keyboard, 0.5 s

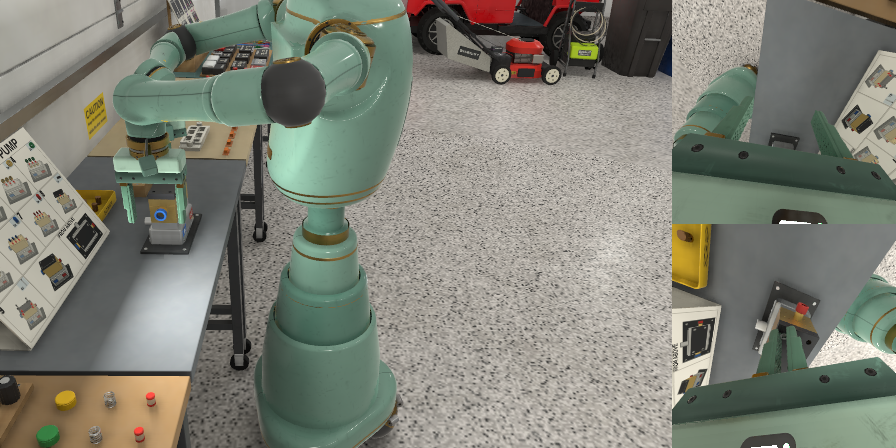R -390 562 1260, 0 100 0, 80 0 60, 9. L -301 498 901, 0 100 0, -100 0 -4, 77. Base. Camera 1567, 2 49 87, 100 -4 0

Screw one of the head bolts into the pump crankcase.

R> e30 x2
